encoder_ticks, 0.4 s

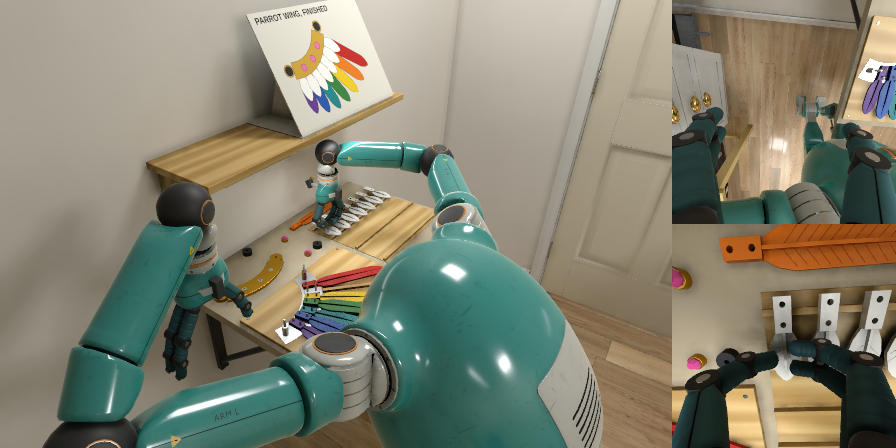R joints 95 84 -54 97 -86 93 -52, 543 -347 28, 2 2 -100, -3 -100 -2, 10, tips 0 -14 130, 12 13 131, -12 13 131. L joints 112 102 -27 130 -44 115 -19, 299 289 235, 0 0 -100, 0 -100 0, 126, tips 0 75 145, 12 -74 147, -12 -74 147. Torso joints 311. Base. Camera -172 605 774, 50 -69 -53, -82 -58 -2
3128,3009,1434,3151,1065,3102,1460,10,0,-14,130,12,13,131,-12,13,131,3317,3210,1744,3522,1552,3359,1837,126,0,75,145,12,-74,147,-12,-74,147,311,0,0,2048

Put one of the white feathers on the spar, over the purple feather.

3106,3009,1429,3158,1056,3077,1461,10,0,-14,130,12,13,131,-12,13,131,3317,3210,1744,3522,1551,3359,1837,126,0,75,145,12,-74,147,-12,-74,147,311,0,0,2048
